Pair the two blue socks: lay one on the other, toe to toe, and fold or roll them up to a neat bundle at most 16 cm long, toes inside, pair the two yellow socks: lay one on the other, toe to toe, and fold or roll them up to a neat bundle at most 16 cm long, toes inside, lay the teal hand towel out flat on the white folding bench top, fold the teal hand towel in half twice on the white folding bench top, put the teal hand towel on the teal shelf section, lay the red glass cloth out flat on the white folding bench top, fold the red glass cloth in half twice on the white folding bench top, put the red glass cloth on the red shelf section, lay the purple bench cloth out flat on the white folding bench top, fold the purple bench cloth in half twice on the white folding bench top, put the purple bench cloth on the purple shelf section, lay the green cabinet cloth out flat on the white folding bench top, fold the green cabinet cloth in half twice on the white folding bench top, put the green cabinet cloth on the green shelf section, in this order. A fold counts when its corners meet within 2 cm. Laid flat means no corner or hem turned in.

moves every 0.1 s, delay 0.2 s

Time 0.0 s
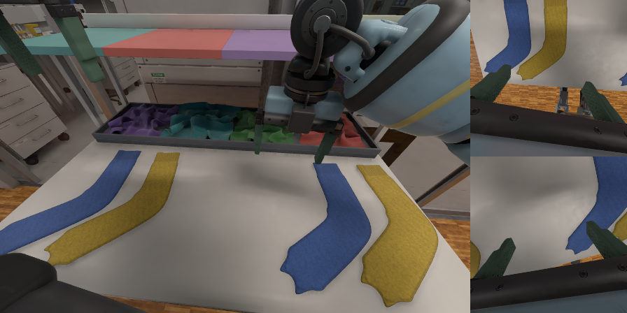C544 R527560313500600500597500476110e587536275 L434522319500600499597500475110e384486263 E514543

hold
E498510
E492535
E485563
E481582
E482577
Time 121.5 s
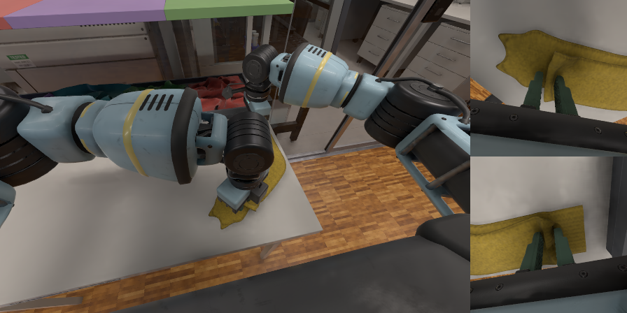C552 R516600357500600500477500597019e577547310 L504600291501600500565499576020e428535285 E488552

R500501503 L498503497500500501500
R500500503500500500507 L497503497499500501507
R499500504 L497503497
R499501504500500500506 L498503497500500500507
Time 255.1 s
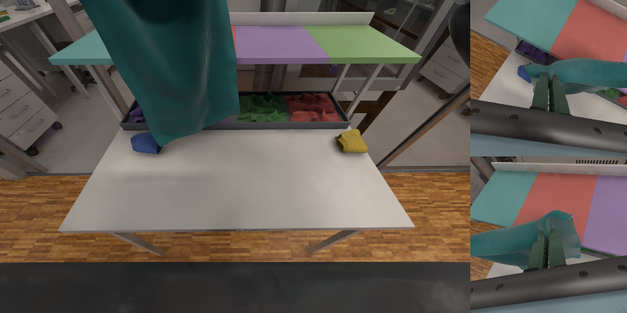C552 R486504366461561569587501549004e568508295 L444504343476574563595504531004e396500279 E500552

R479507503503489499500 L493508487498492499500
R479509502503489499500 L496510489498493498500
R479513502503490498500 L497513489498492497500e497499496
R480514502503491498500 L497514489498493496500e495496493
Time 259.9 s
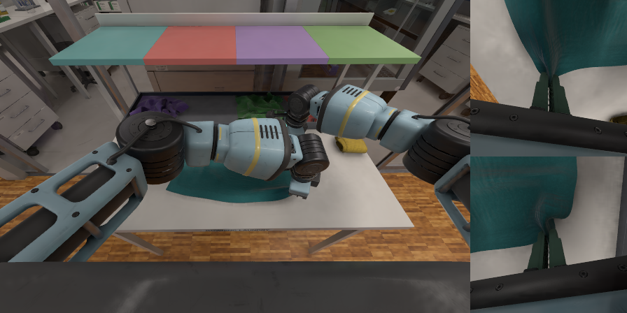C552 R551626362499600508499492600004e594556295 L551626314520597512533482593004e466554297 E500552

R501501500
hold
hold
R500503500498500500500 L500502500500500499500
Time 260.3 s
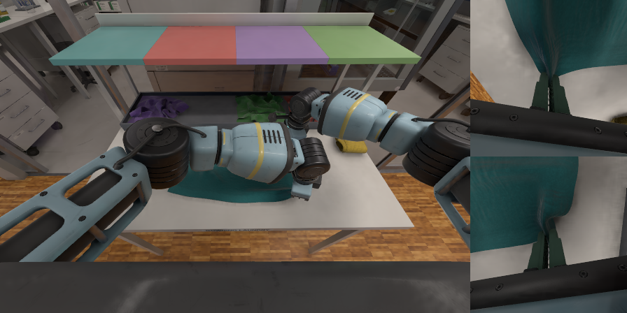C552 R552628362499600507500493600004e594557295 L553628314521597512532482593004e468556296 E500552

R500506500497500500500 L500504500499500498500
R499509499496500500500 L500507501498500498500
R500510499496500499500 L500508501497500498500
R500509500496500499500 L500507500498500498500
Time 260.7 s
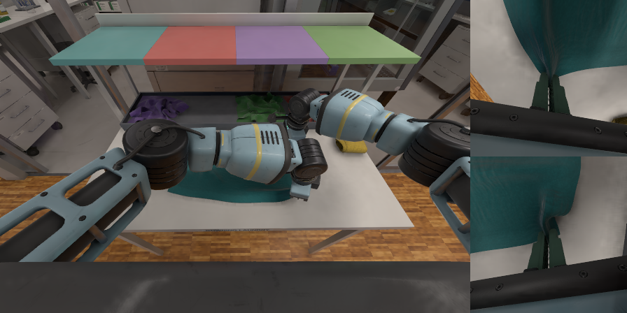C552 R552629362499600505500495600004e593558295 L553629314523597511532482593004e467557296 E500552

R500506501497500500515 L500505500498500498515
R500503501498500500504 L500503499499500499505
R500503502499500500506 L499501499
R500502503 L499501498500500500497
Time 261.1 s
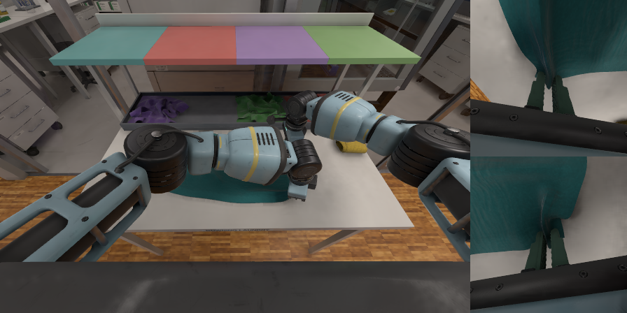C552 R552632362500600500500500600016e589560296 L553631314526596507532484593019e466560296 E500552

R501502504500500500508 L499500498500500500514
R501502505 L498500497e498496502
R500502505500500500507 L498501496500500500508
R500502505 L499500496
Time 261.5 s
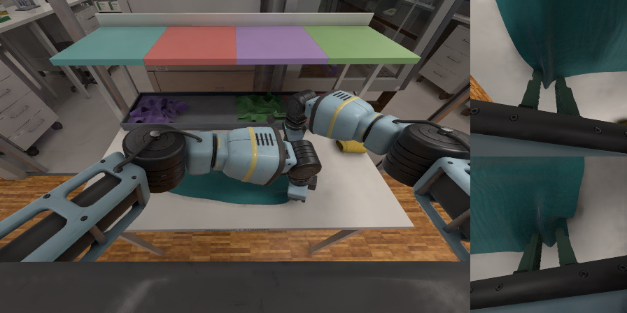C552 R552632364500600499500501600023e587560297 L553631313526596507532484593022e466560296 E500552

R500502505500500500508 L499500496500500500508
R501502505 L499500496
R500502505500500500507 L499501496500500500507
R500502505 L500501496
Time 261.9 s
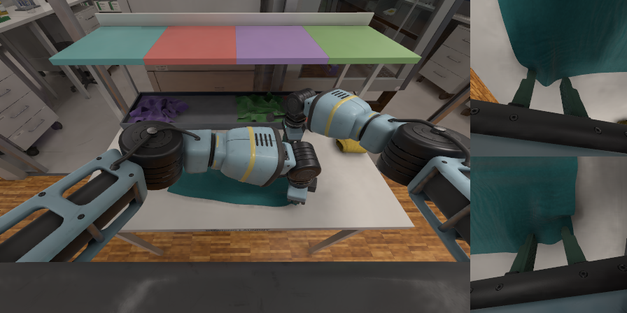C552 R552632366500600499500501600038e585560298 L552631311526596507532484593038e465558297 E500552

R500502505500500499508 L500501496500500500508
R500502505 L499500496
R500502505501500500508 L499501496500500500508
R501502505 L499500498
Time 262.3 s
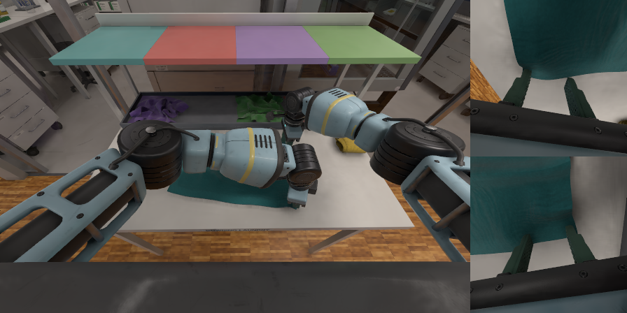C552 R552632368500600499500501600052e582560298 L552631309526596507532484593052e464558297 E500552

R501501503 L498500499
R501497502501500500500 L497495499
R501491501502500500500 L495489500
R500484499503500500500 L494483500
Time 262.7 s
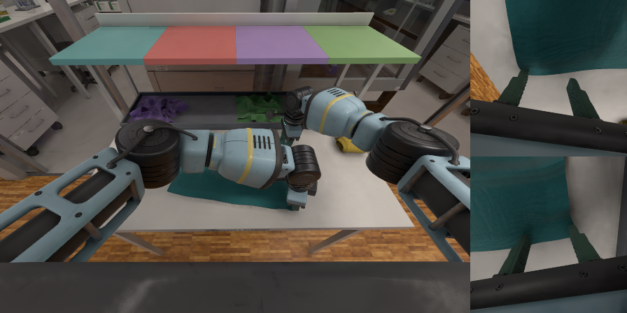C552 R552632369500600500500500600060e580560299 L551630308526596507532485594060e463558297 E500552

R500481498504500500500e519486498 L493480499
R500483498504500500500 L494482499e493486504
R500487499503500500500 L496488500
R500492500 L498493501
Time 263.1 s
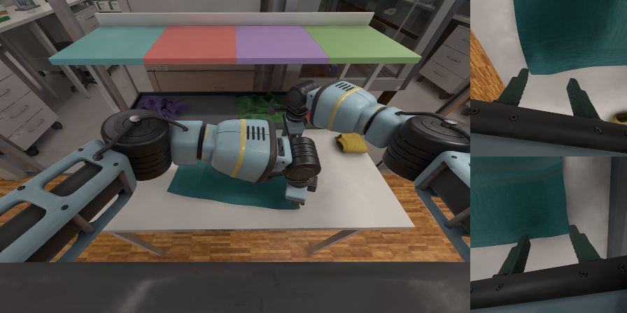C552 R552625368500600505500495600060e586557298 L548623308526596507532484593060e460554299 E500552

hold
hold
hold
R501499499500501500500 L496499500500502501500
R503497497500503500500 L491497501500504502500
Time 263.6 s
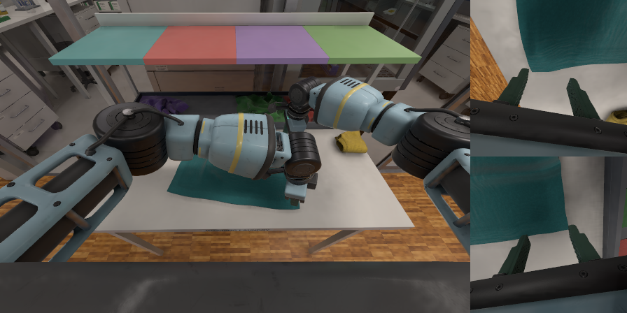C552 R552623368500600507500493600060e588554297 L547620308526596507532484593060e458551299 E500552

R507495493500506500500 L483494503500506503500
R509493491500508501500 L477491504500509504500
R512492488500510501500 L470489505500512506500
R513490485500512501500 L464488505500513507500e476486505
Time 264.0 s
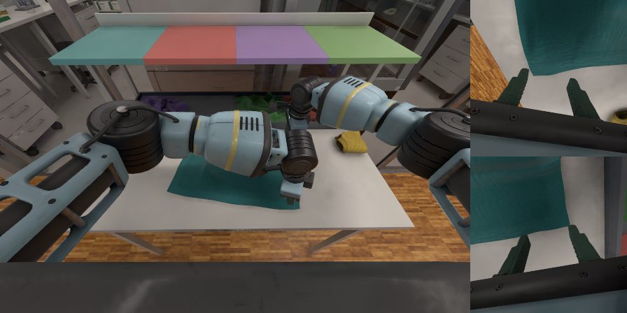C552 R554621367500600507504493600060e591554297 L543619308524597506537485592060e456550300 E500552

R514489484500514501500 L459487505500515507500e472484504
R515489483500515501500 L456486506499516507500e470485503
R516488482500516501500 L454486507499517507500e468486502
R516490481499517502500 L452488507500517507500e467488500
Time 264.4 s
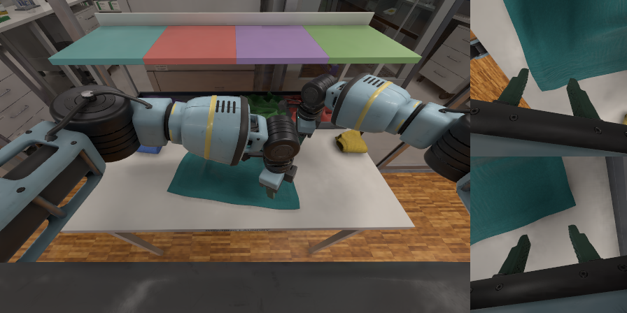C552 R559617361500600507522493597060e601552293 L528614311516599503556489582060e445545302 E500552

R515490482499517502500 L453487507500516507500e467487498
R514491482499516501500 L453488506500516506500e467488497
R512495481499515501500 L456493504500515505500e468492495
R511495483500515501500 L458494504500513504500e468493494
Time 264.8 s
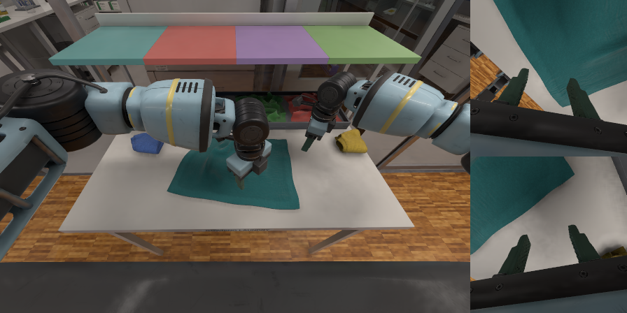C552 R566612353499600507546494589060e611549287 L508608314506600500575495566060e430539302 E500552

R509496484500515501500 L462496502500512502500e469495493
R507502482499514500500 L463501500500511501500e468500492
R506498484500514500500 L464498500500510501500e467498489
R506500482499515501500 L462502498500510501500e467500487
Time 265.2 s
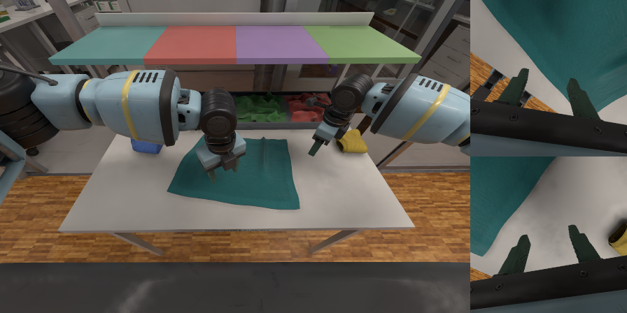C552 R571610345500600507565495576060e619548281 L490605315501600499587500549060e416536300 E500552

R506500480499517501500 L460503498500511500500e464500484
R506501479498517501500 L459504497499510500500e464501482
R506501479498517501500 L458503497500510500500e465501480
R505500479498517501500 L458503497500510500500
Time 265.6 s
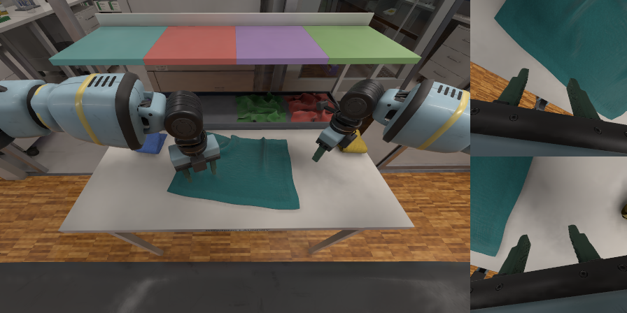C552 R573610338501600506581496559060e624548276 L474606315501600500594500534060e401536294 E500552

R505501479498517501500 L459504496500510501500
R504499480498517501500 L460504496500510501500
R504500480498516500500 L462504496500509500500
R504500482498515500500 L465504496499508500500
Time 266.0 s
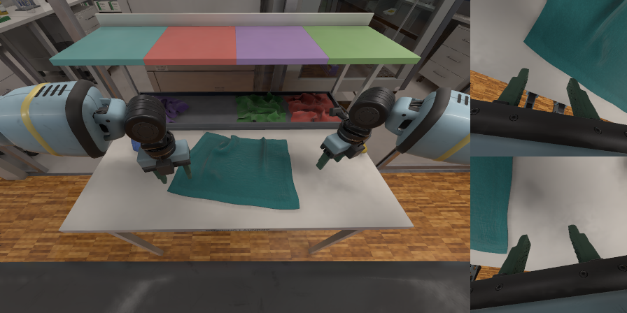C552 R576611329501600504593498536060e628548270 L456607314500600500598500520060e386537285 E500552

R504500484499514501500 L468504496499507501500e480500479
R503500485499512501500 L472504496500507501500e483499481
R503500487499510500500 L476503497500506500500
R502501490498508500500 L481503498500504500500
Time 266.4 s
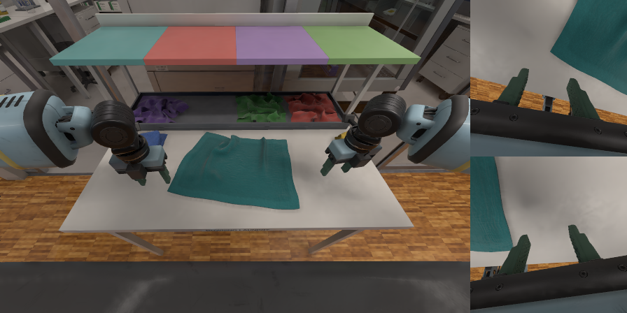C552 R578611321500600502599499514060e632548266 L440609312500600499600500507060e375539275 E500552

R501499494499506500500 L487501499500503500500
R501501495499504500500 L492501499
L496500500
R500500499 L498500500
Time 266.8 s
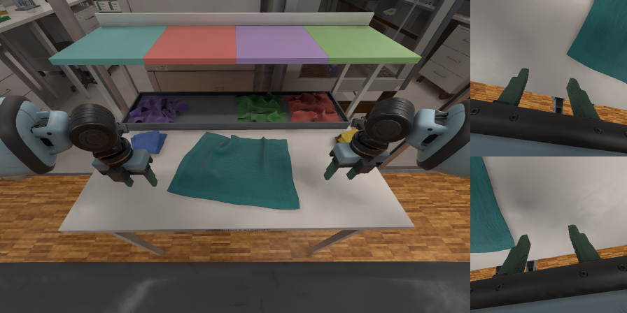C552 R579610316500600500600500501060e634548263 L432610311500600499600500500060e370539269 E500552

hold
hold
B501500500
B510500500
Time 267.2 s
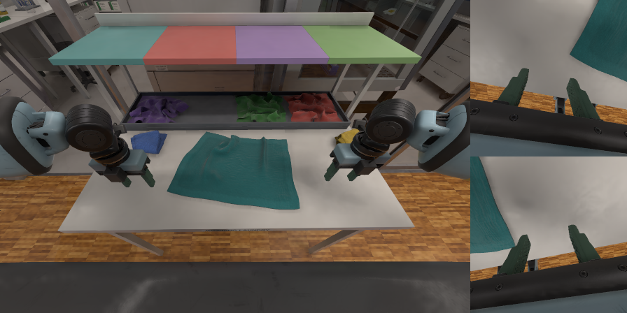C552 R579610315500600500600500500060e634548262 L431610311500600499600500500060e369539268 E500552

B524500500
B535500500
B536500501
B525500501
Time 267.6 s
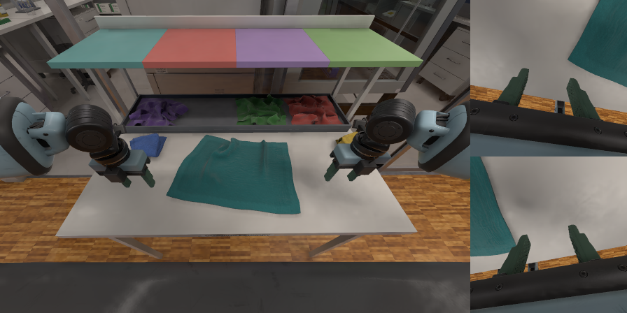C552 R579610316500600500600500500060e634548262 L431610311500600499600500500060e369539267 E500551

hold
hold
hold
hold
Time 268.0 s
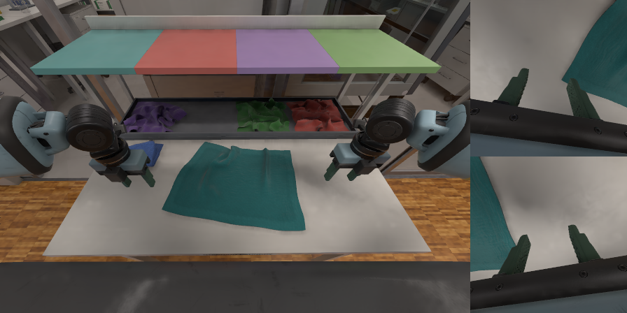C552 R579610315500600499600500500060e634548262 L431610311500600498600500500060e369539267 E500552

hold
hold
hold
R499500500500498500503 L503502499500500500494
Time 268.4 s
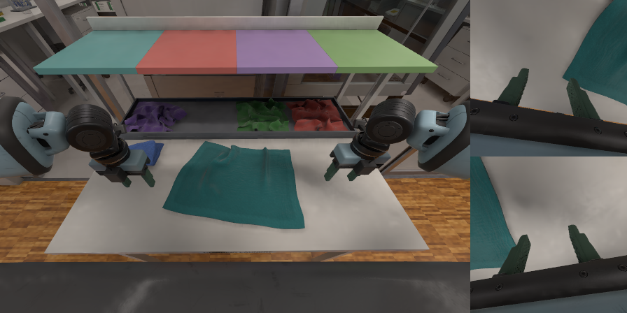C552 R579610315500600499600500500060e634548262 L431610311500600499600500500060e369539267 E500552

R497501502500496500497 L507505499500500500489
R495502504500494500500 L513508498
R493502506500491500495 L517511497500500500495
R492502507500488500505 L521513496
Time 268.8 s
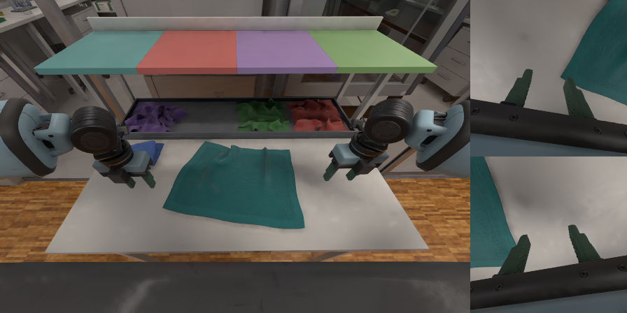C552 R578610316500600500600500504060e634548263 L433611310500600499600500500049e370539269 E500552

R491502508500486500500 L523515495500500500494
R490502510501484500500 L523517495
R489502511501484500496 L522518495500500500495
R489503511500484500500 L519516497
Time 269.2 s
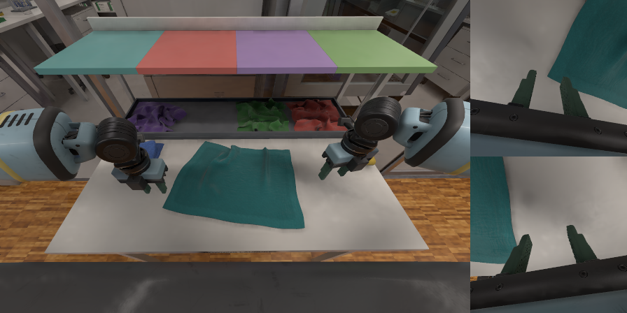C552 R574611319500600500597500523055e631549267 L442617309500600499600500500038e375542275 E500552

R490503511500484500497 L515514498501500499497e511505511
R492502511500484500500e491499510 L509513499e508503507
R493502512500485500500e491498510 L505511499e505505504
R493502514501486500500e490498510 L502510500500500500500
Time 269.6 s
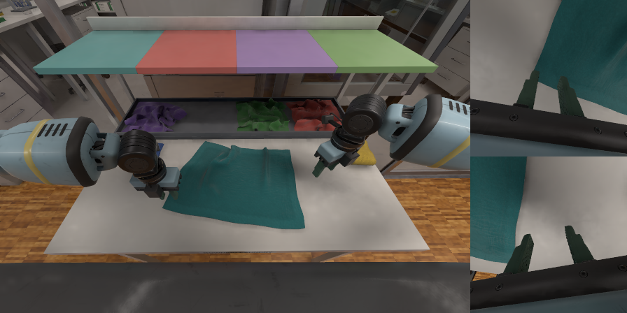C552 R570612324500600500589500545050e627550272 L449624307500600499600500500030e380544280 E500552

R493506515500486500500 L500512499
R494503519500485500500 L500509501
R495504519500485500500 L500511499
R495503518501486500500 L500508500
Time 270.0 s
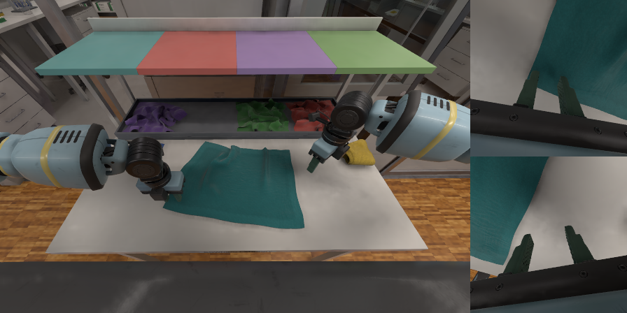C552 R567614331500600500577500564050e623550277 L450629307500600499600500500030e382547282 E500552

R494502517500487500500 L500506500
R495502515500487500500 L500504500
R495501513500489500500 L500503500
R496500510501491500500
